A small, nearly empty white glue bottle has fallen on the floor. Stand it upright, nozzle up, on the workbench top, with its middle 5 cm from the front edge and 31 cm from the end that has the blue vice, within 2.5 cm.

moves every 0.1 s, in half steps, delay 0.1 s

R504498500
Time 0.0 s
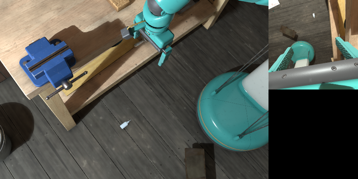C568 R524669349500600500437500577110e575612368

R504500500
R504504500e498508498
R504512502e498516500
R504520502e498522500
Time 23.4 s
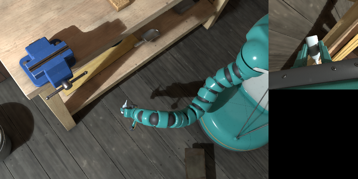C568 R512857357454579542411459481028e592827334

R495434508528480504500e513484481
R492434507526480504500
R494432506526478502500
R494430506526478502500
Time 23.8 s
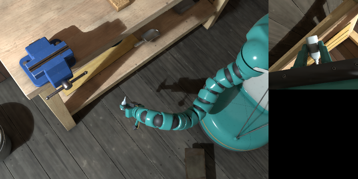C568 R511844359446569548416463460028e595824331

R492428507526480504500
R492428507526480504500
R492426507526480502500
R493426509526478502500
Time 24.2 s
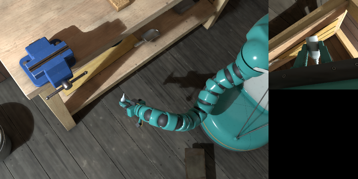C568 R509829360437558551425471441028e596821329

R493424509526478504500
R493422509526480504500
R492420505526480504500
R492420505526480504500
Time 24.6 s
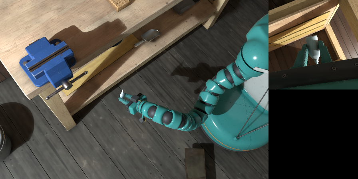C568 R507811362427547550437484424028e596817328

R492424505524480504500
R492428505522482502500
R494440504518486503500
R496452502514488503500
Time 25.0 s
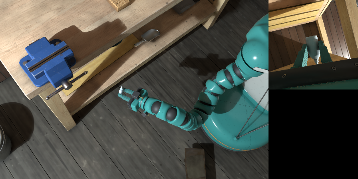C568 R506798362421538548447495416028e596811327

R496464500510492501500
R498476500506494502500
R500486500504496502500
hold
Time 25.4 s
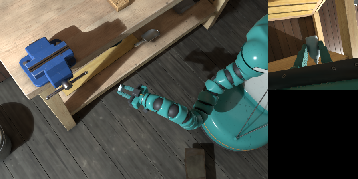C568 R505792363418535545452500412028e596809327

Re504494500
hold
hold
hold
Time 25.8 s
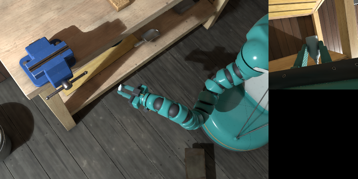C568 R505791363418534545452500412028e597808327

hold
hold
hold
R504498500
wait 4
R502492500
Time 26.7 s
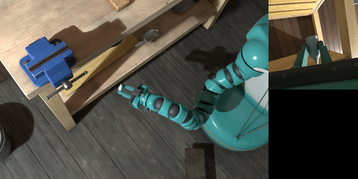C568 R505792363418534545452500412028e597808327

R502484500e498486500
R502476500
R502470500
R500470500e496474500
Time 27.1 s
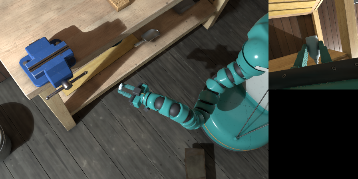C568 R505788363418534545452500412028e597805327

R500476500e498478500
R500474500e498472502
R500472500
Re500482500
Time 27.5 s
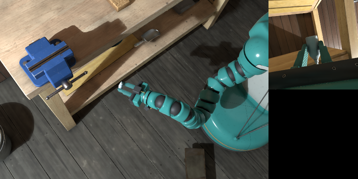C568 R505782363418534545452500412028e596799327

R502482500
R502486502
Re502492504
hold
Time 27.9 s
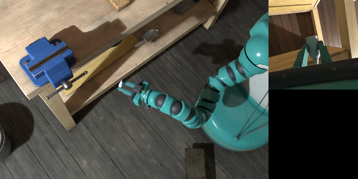C568 R505780363418534545452500412028e597797327

hold
hold
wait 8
R502496500
R502492500
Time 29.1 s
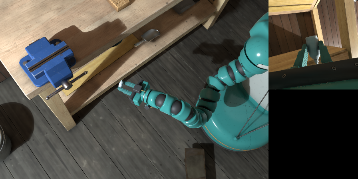C568 R505780363418534545452500412028e597797327

R502484500e500488500
R502476500e500478500
R502470500e500470500
R500466498e502466500
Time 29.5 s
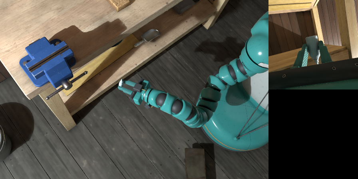C568 R505776363418534545452500412028e597793327

R502454500e498456500
R502452500e494458498
R502450500e494456500
R502454500e498460500
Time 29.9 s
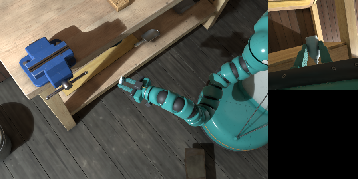C568 R505766363418534545452500412028e597783327

R502458500e498460500
R502454500e500458500
R502450500e500454500
R502452500e498454500
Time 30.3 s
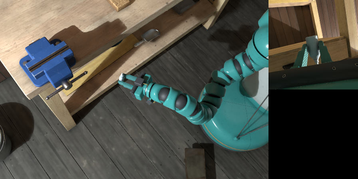C568 R505757363418534545452500412028e597775327

R502450500e500452500
R502450500e500452500
R502450500e498452500
R502452500e498454500
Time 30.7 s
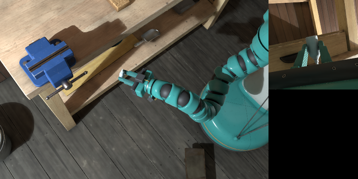C568 R505747363418534545452500412028e597764327

R502450500e498454500
R502450500e498454500
R502448500e498452500
R502450500e500452500
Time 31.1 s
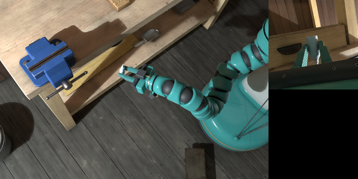C568 R505737363418534545452500412028e597754327

R502452500e500454500
R502452500e498454500
R502450500e498452500
R502450500e500454500
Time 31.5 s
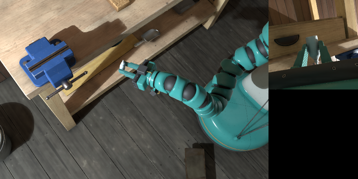C568 R505727363418534545452500412028e597744327

R504450500e500454500
R504452500e500454500
R502450500e498452500
R502450500e496452500
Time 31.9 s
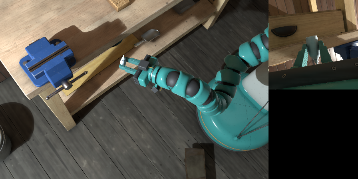C568 R505718363418534545452500412028e597735327

R502450500e498452500
R502450500e498452500
R502450502e500452500
R504450500e498454500
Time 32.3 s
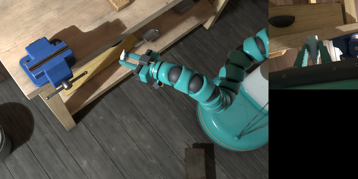C568 R505707363418534545452500412028e597724327

R504458500e500462500
R502458500e498460500
R502452500e500456500
R502452500e498454500
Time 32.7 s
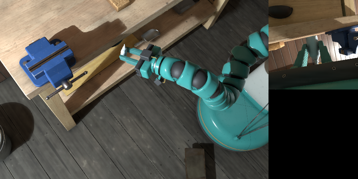C568 R505698363418534545452500412028e597715327

R502458500e502458502
R502466500e504466502
R504472500e500474498
R504480500e496482500
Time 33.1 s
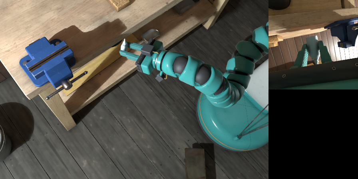C568 R505691363418534545452500412028e597708327

R502488500e498492500
hold
hold
hold
R498496502
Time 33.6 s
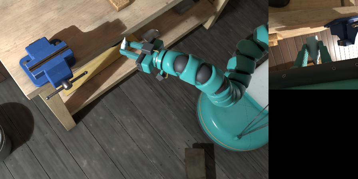C568 R505690363418534545452500412028e597707327

R490498507
R479498516
R467498522
R458496525
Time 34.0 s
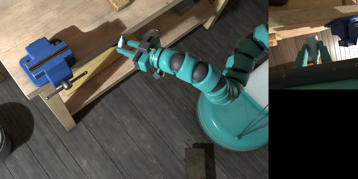C568 R500690366418534546452500412028e593707330

R454498527
R450502530
R448504532
R448506532
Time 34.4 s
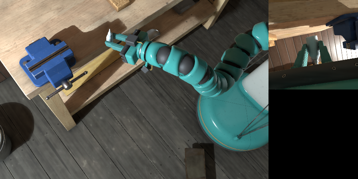C568 R489691372418534546451500413028e583707339

R452508529
R456510527
R462512525
R467514518
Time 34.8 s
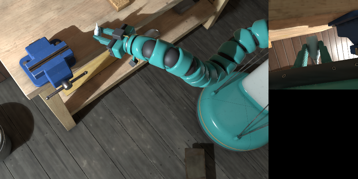C568 R479694378418534546451501413028e575707348

R475514514
R483514509
R488516507
R492514505
